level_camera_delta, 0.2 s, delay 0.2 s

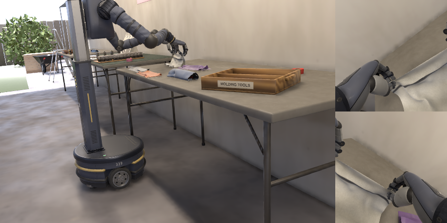R 97 200 2478, 17 98 13, 92 -21 32, 0, tips 16 44 122, 21 58 125, 4 57 124, -12 53 121, -28 56 110. L 36 202 2677, 21 98 0, -92 20 -33, 0, tips 17 -42 122, 21 -58 125, 4 -57 124, -13 -54 122, -28 -55 109. Base. Camera 1086, -2 25 97, 100 8 0

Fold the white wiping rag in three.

R473519490504500490500t501508497i500492497m500498499r500500500l500500500 L478520492504500489499t500490496i499508497m500503499r500500500l500499500 B500500500
